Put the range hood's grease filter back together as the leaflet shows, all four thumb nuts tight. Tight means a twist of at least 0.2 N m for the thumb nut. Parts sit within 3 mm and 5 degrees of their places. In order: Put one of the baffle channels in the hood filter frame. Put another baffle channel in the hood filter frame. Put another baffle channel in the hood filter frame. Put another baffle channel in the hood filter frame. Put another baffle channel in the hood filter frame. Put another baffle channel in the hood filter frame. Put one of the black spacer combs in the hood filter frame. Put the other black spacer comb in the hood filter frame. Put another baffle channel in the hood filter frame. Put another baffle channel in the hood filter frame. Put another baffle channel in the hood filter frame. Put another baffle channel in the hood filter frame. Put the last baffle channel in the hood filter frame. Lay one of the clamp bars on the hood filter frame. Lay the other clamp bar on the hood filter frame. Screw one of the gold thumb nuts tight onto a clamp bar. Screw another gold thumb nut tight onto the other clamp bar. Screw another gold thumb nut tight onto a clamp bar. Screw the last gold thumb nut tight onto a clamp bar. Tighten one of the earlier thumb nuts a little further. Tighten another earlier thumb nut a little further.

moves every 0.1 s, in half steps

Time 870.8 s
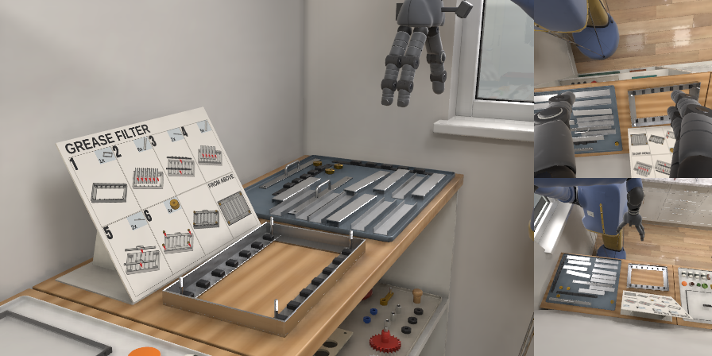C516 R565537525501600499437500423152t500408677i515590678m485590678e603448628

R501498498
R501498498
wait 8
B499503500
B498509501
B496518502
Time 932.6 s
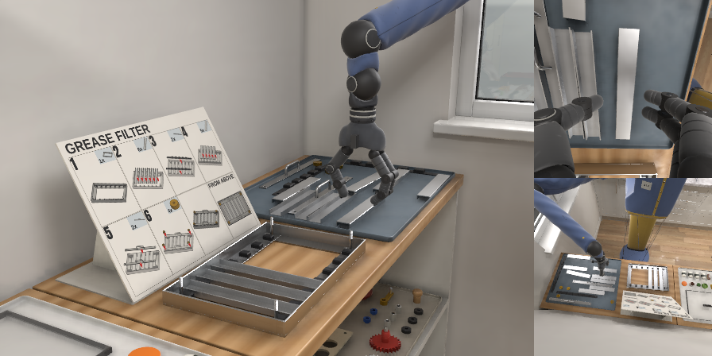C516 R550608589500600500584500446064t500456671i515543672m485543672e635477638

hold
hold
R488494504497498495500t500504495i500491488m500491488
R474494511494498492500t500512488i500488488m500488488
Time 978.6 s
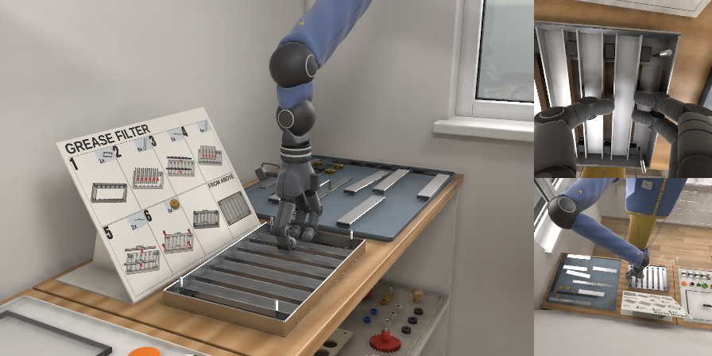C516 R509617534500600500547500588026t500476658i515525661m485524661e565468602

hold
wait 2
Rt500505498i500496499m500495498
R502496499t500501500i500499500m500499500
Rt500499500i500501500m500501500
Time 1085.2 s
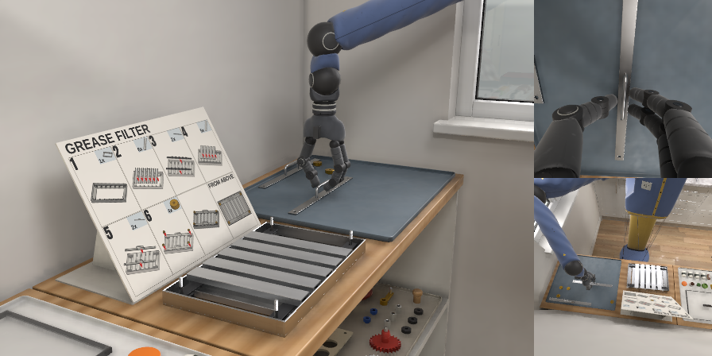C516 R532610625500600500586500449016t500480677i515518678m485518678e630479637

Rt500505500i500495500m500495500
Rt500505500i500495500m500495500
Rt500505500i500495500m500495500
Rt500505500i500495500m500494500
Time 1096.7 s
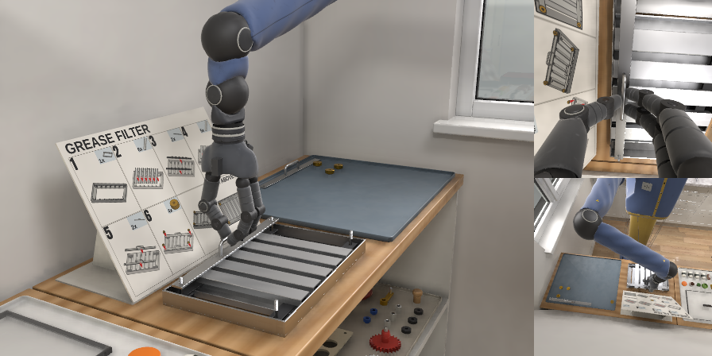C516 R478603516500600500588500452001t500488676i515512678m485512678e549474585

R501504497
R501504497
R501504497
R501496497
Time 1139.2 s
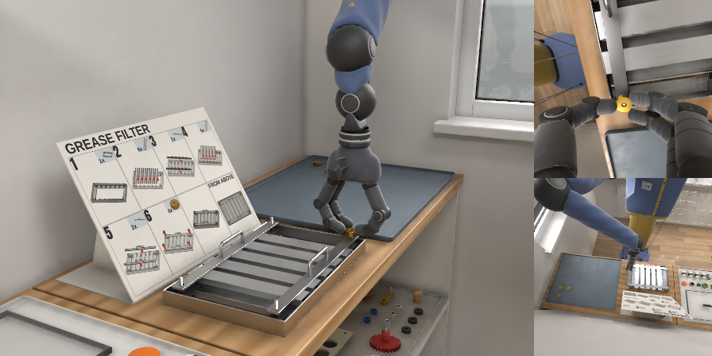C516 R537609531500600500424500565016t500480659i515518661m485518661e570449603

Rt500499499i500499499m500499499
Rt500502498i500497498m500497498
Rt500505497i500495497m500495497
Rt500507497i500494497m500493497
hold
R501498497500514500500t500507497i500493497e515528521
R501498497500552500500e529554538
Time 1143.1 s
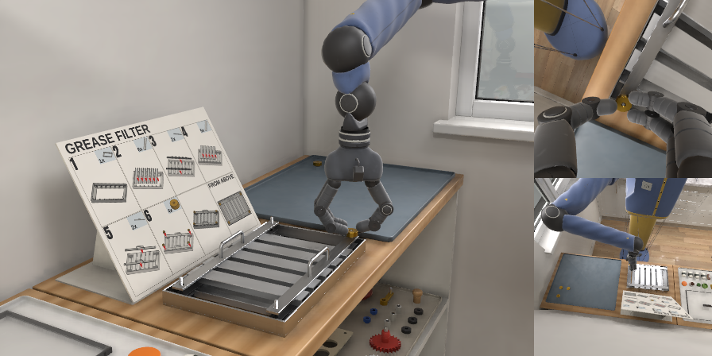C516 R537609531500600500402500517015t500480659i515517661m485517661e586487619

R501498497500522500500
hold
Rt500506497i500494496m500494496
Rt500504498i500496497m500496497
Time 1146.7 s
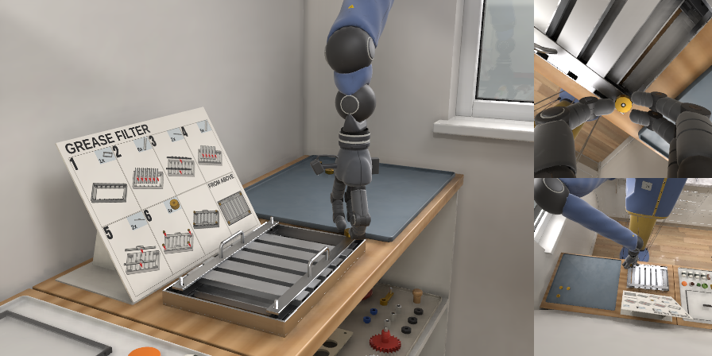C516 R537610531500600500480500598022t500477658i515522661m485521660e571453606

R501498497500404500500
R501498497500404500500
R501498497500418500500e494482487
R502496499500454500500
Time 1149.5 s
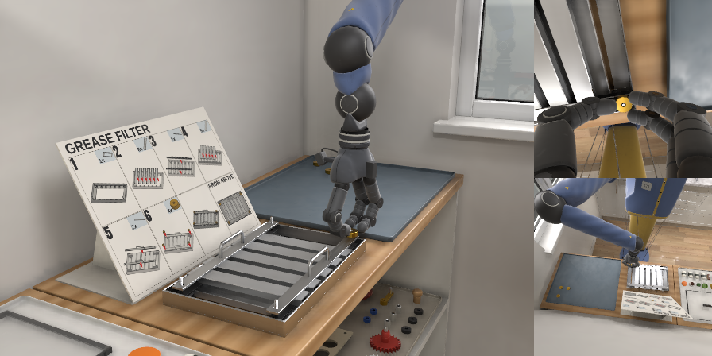C516 R537609531500600500574500568015t500480658i515517661m485518660e578469614

R502500496500596500500e512524511
R502500496500596500500
R501500494500596500500
R501498494500596500500
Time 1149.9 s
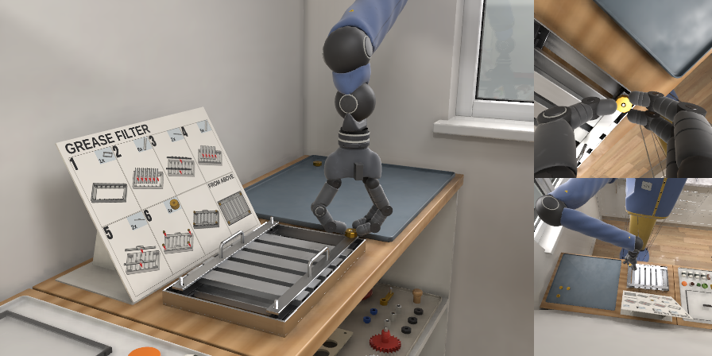C516 R537609531500600500600500501015t500480658i515517661m485518660e581474616

R501498494500596500500
R501498494500594500500e505514504
R500498493500592500500
R500498493500588500500
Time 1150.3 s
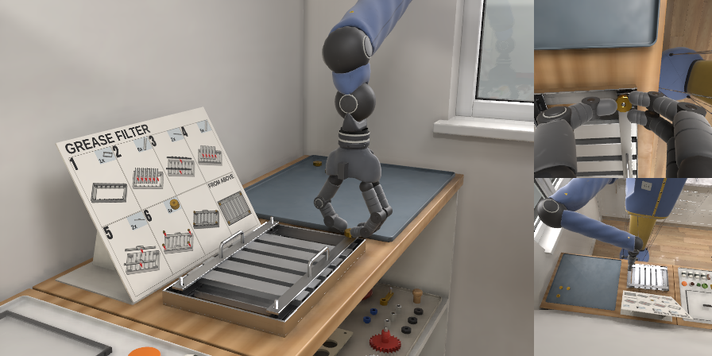C516 R537609531500600500576500435015t500480658i515517661m485518660e582478617

R500498493500590500500
R498498494500594500500e497494499
R498498494500596500500
R498498494500596500500
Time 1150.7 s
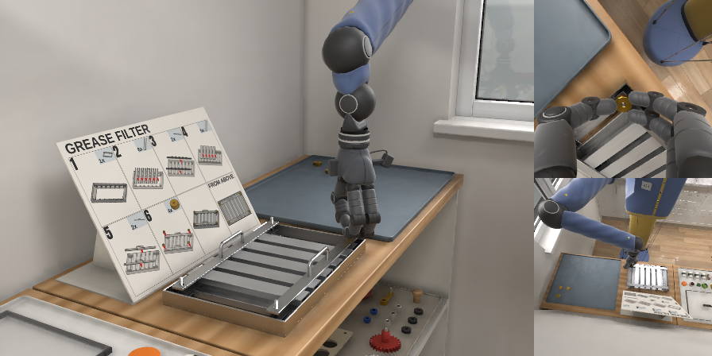C516 R537609531500600500516500401015t500479658i515517661m485517660e582479617

R499498496498596501500e515522507
R498498497498596501500
R498498497500596500500e509514506
R498498497500596500500
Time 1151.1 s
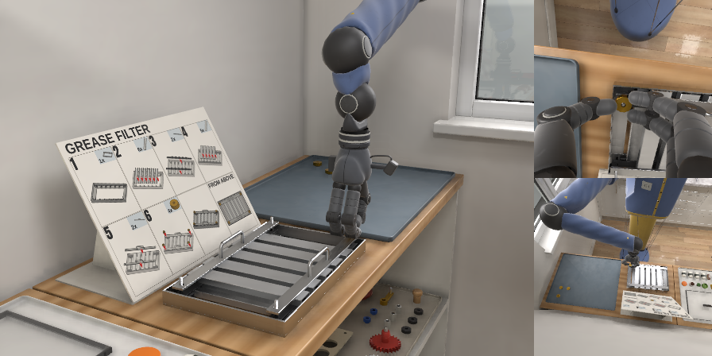C516 R537609531500600500447500415015t500479658i515517661m485517660e584483618

R498498497500596500500
R498498497500596500500e513520508
R498498497501594502500
R498498497501596502500t500506498e510514508
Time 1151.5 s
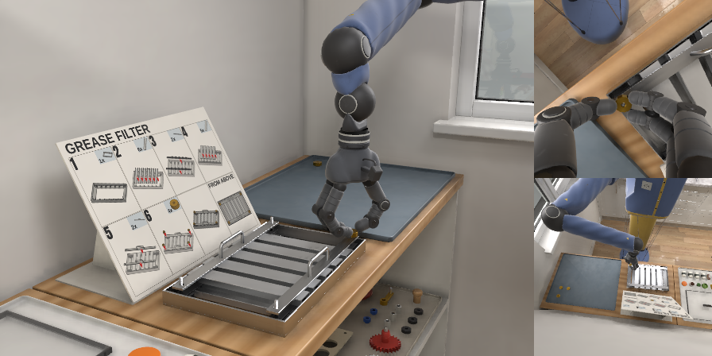C516 R537610531500600500404501473015t500479658i515517661m485517660e585487618

R498498497498596501500
R499498498498582501500
R499498498501542502500
hold
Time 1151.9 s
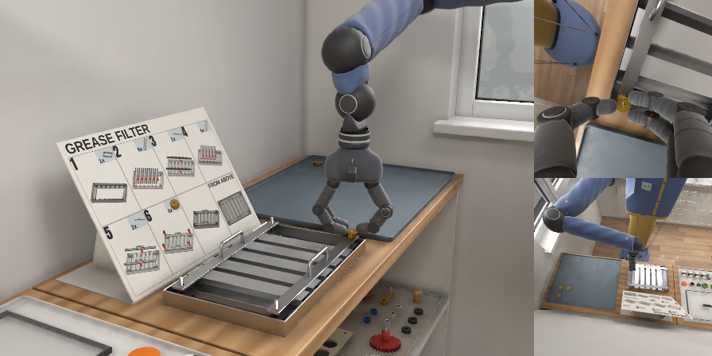C516 R537610531500600500403500526015t500479658i515517661m485517660e586490619

hold
R498500497500500500500t500505498i500494496e501490502
R498500497500494500500t500502500i500497499m500498499e494472499
R499500496500464500500t500499500i500501500m500501500e491460497
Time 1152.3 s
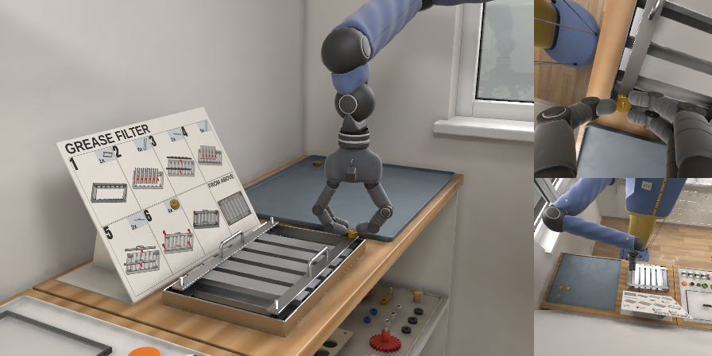C516 R537610531500600500403500526015t500479658i515517660m485517660e585487618

R499500496500432500500t500498500i500502500m500502500e491464497
R499500496500416500500t500497500i500504500m500504500
R500498500500408500500t500497500
R500498500500408500500
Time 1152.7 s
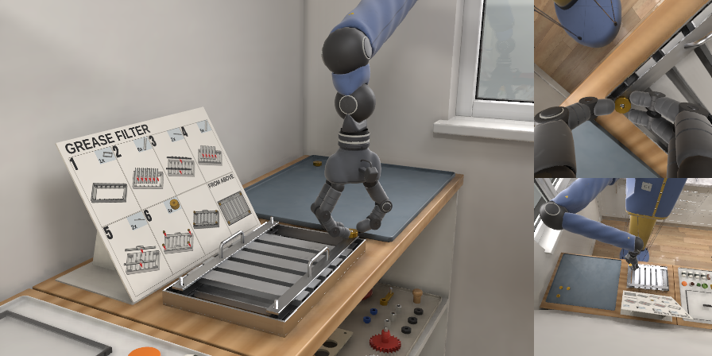C516 R537610530500600500403500476020t500476658i515519661m485520660e583481617

R501500497500406500500t500499500i500502500m500502500e496478498
R501496497500406500500t500501501m500501500
R499496496500408500500
R502498496500410500500
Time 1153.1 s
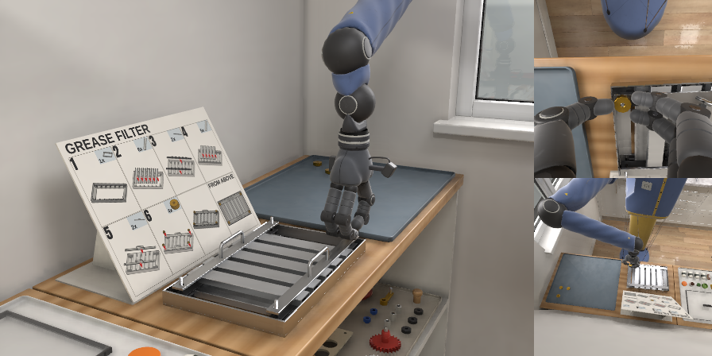C516 R537610531500600500450500413023t500476659i515522661m485522660e581477616

R501496497500410500500t500501500
R501498497500410500500
R501498497500406500500
R501498497502406499500
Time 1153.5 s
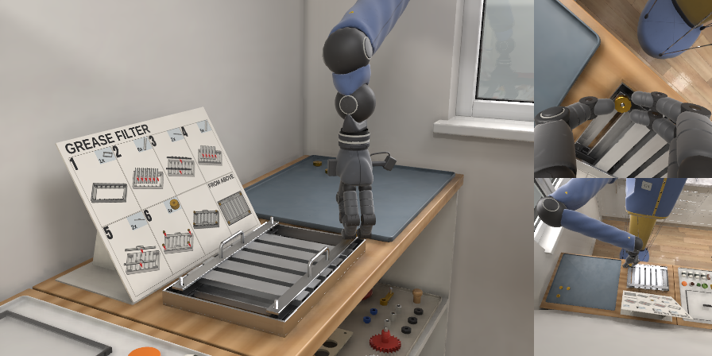C516 R537610531500600500518500402023t500476659i515522661m485522660e581475616

R501498497503406501500
R499498496500406500500e499484498
R501498497500406500500
R501496497500406500500e495478496
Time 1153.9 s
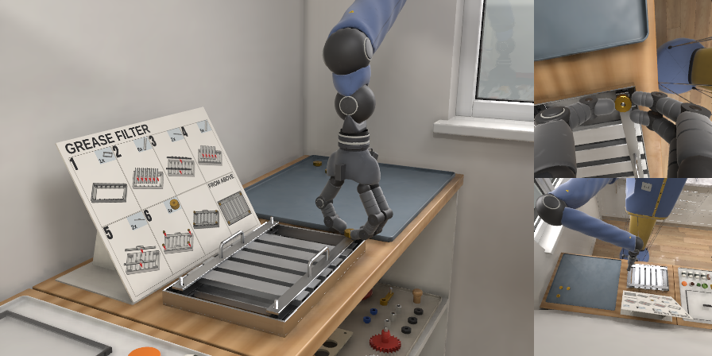C516 R537610531500600500579500438023t500476659i515522661m485522660e579472614

R501496497500406500500
R501500497500406500500
R502502496500406500500e495484493
R501496497500406500500
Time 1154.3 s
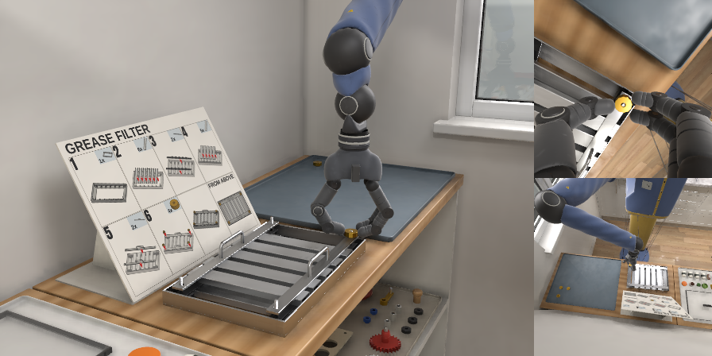C516 R537610531500600500600500506023t500477659i515522661m485522660e577467613

R502496499502406499500
R502496499500406500500e495478493
R501498497500406500500
R501496497500404500500
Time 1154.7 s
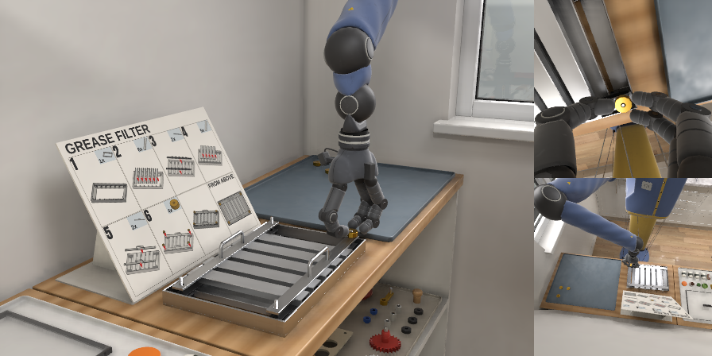C516 R537610531500600500571500571023t500477659i515522661m485522660e575462610

R501498497500406500500e494480492
R501498497500406500500
R501498497500406500500
R502498496500406500500e493480490
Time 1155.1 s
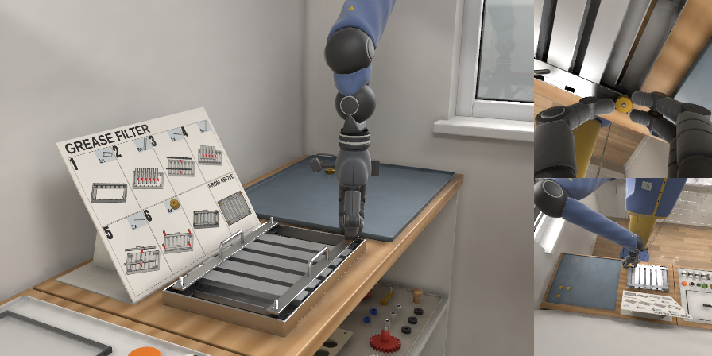C516 R537610531500600500506500600023t500477659i515522661m485522660e573457608

R501496497500406500500
R501496497500406500500
R501498497500406500500e494480487
R501498497502420499500
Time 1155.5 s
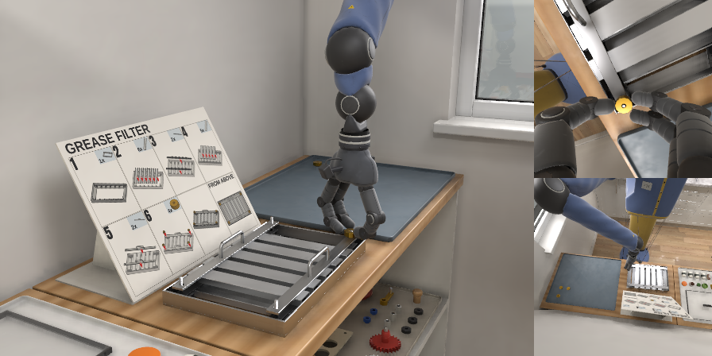C516 R537610531500600500438500579023t500477659i515522661m485522660e570452604

R501496497502458499500
hold
R502498499500500500500
hold
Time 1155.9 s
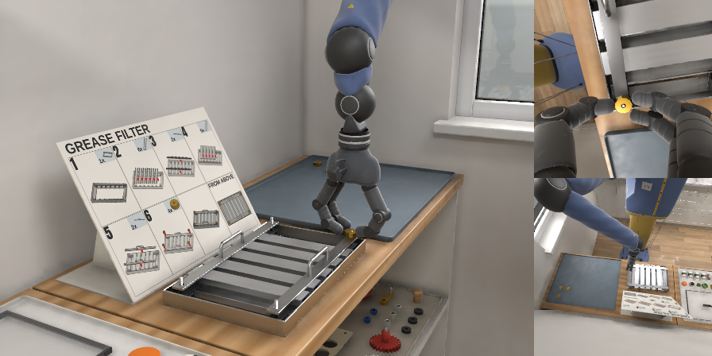C516 R537610531500600500424500565023t500477659i515522661m485522660e569450603

hold
Rt500505500i500494500m500495500
hold
Rt500501500m500495500
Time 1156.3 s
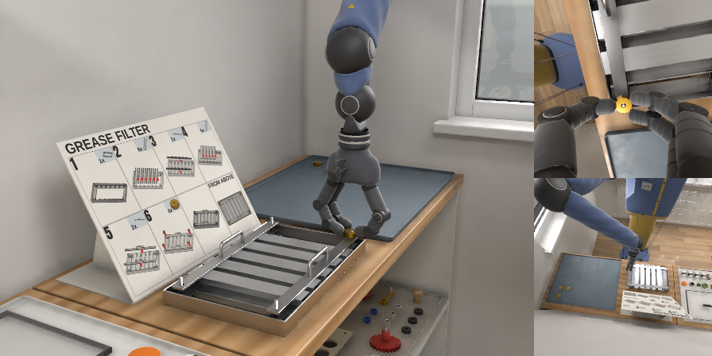C516 R537610531500600500425500566019t500478659i515519661m485520660e569450603

Rt500498499i500494499m500495499
Rt500502498i500498498m500498498
Rt500506497i500496497m500497498
Rt500509496i500495497m500495497
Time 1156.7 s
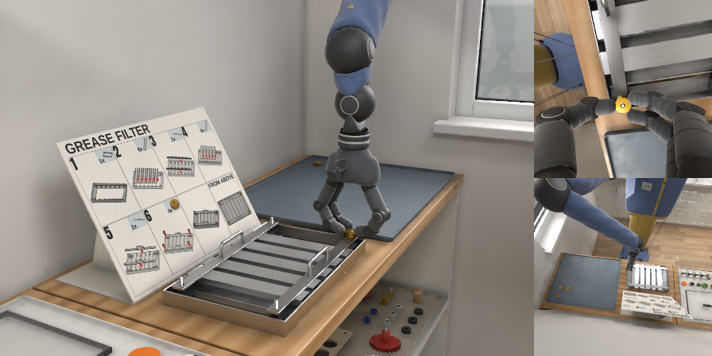C516 R537610531500600500425500566016t500479658i515517660m485518660e569450603

hold
R501498497500514500500i500493497m500494497e515526521
R501498497500552500500t500507497e530554540
R501498497500582500500m500493497
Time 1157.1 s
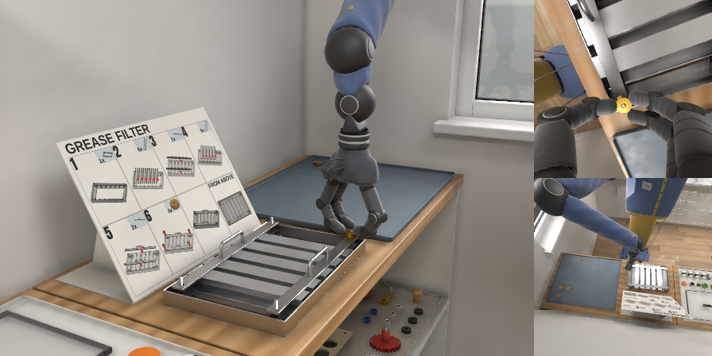C516 R537610531500600500437500578015t500480658i515517661m485518660e572456607

R501498497500594500500
R501498497501596502500
R501498497501594502500e512522514
R501498497500594500500
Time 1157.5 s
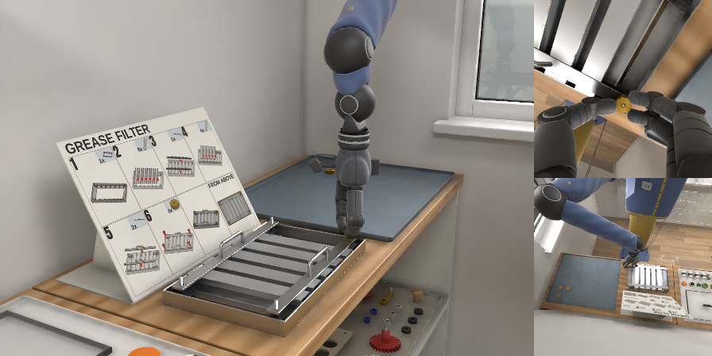C516 R537610531500600500513500599015t500480658i515517661m485518661e575462610

R501498497500594500500
R501498497500594500500e515524514
R501498497501596502500
R502498496501596502500
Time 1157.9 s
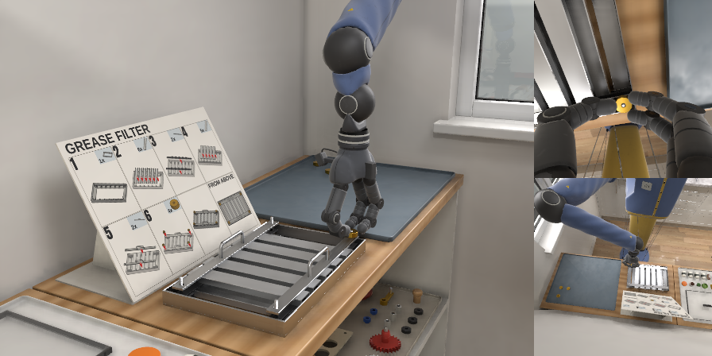C516 R537610531500600500576500565015t500480658i515517661m485518661e577467613

R502498496500594500500e512522511
R502498496500592500500
R502498496500594500500
R502498496500596500500e511522509
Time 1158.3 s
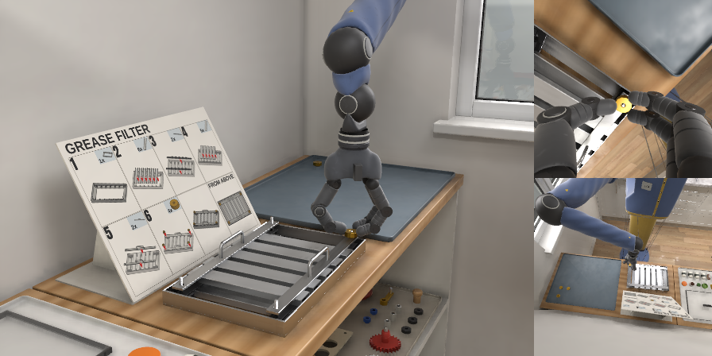C516 R537610531500600500600500507015t500479658i515517661m485518661e580472615

R502498496500594500500
R501498494500594500500
R501498494500594500500
R499498496500594500500e506516505
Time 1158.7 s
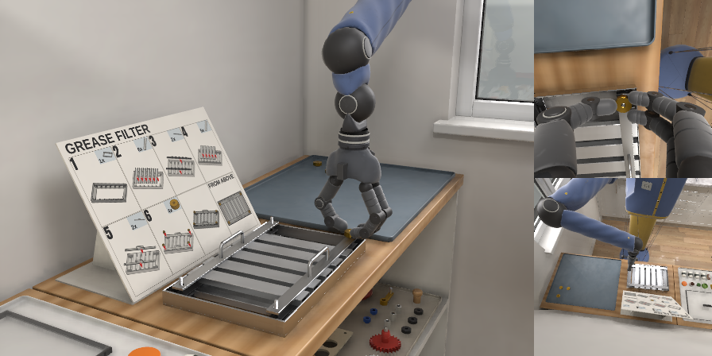C516 R537610531500600500574500432015t500479658i515517661m485518661e582477616

R499498496501590502500
R501498494501590502500e500498500
R499498496500590500500
R499498496500592500500e506512505
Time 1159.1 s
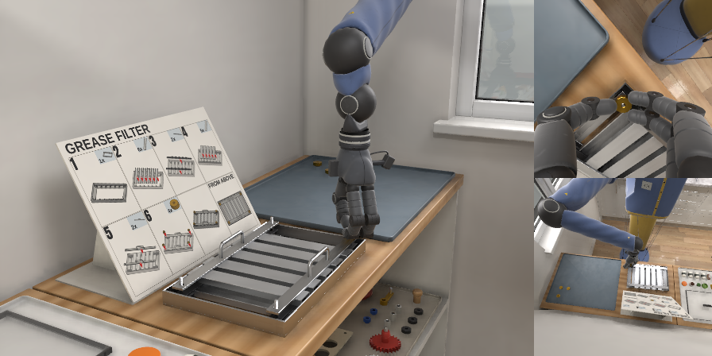C516 R537610531500600500514500401015t500479658i515517661m485518661e582477616

R499498496500594500500
R499498496500594500500t500507497i500493495m500493496e510520508
R499498496498594501500
R499498496500594500500e511516509
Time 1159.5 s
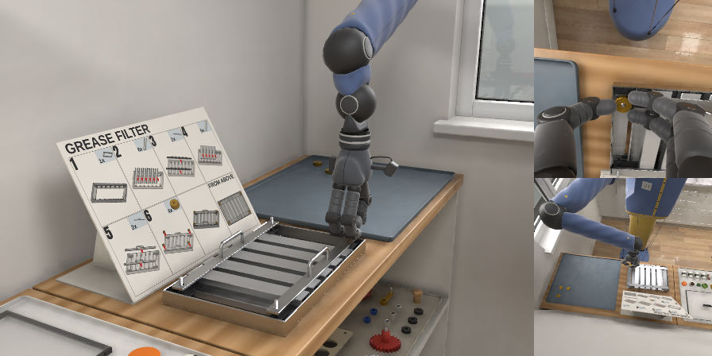C516 R537610531500600500445500417015t500479658i515517661m485518661e583481618

R499498496500594500500
R498498497500594500500
R498498497500596500500e514520510
R498498497501596502500
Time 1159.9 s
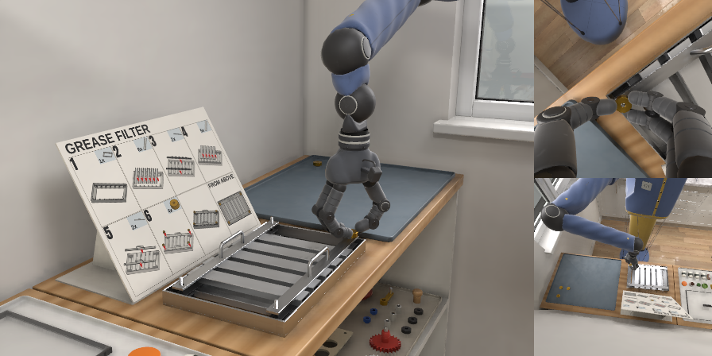C516 R537610531501600500403501475015t500479658i515517661m485517661e584485618

R498498497501594502500e510514508
R498496497498590501500
R499496498498558501500
R499498498501520502500t500506498
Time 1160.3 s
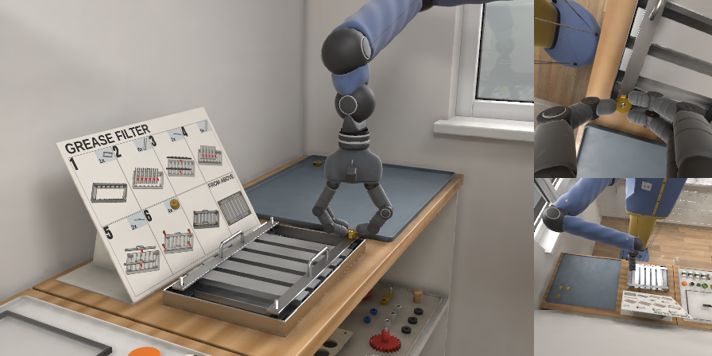C516 R537610531500600500404500527015t500479658i515517661m485517660e586488619

hold
hold
R499496498t500505499i500494497m500495497e501484502
R501494497t500502500i500498499m500498499e498474501
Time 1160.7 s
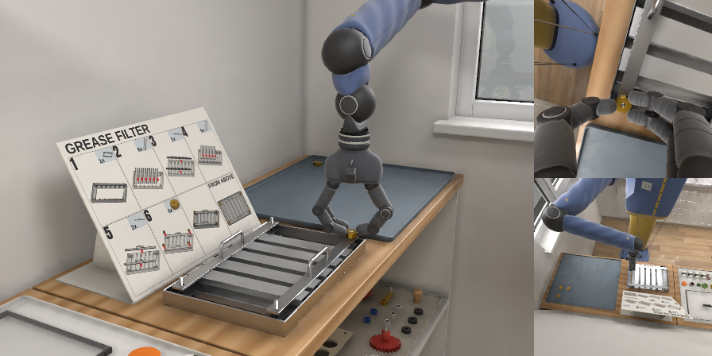C516 R537610531500600500404500528015t500479659i515516661m485517660e585487618

Rt500499500i500501500m500501500e498476501
R501494497t500498500i500502500m500502500e497476499
R499490498500500500500t500496500i500504500m500504500e501482502
R500486500t500495500i500506500m500506500e507486507
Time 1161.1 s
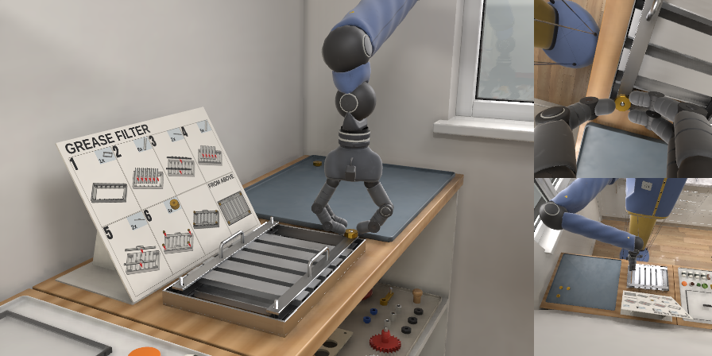C516 R537609531500600500404500528021t500476659i515519661m485520661e583482618

R501482516t500498500
R502478538500496500500
R502482567500482500500m500501500
R505492589500466500500i500501499
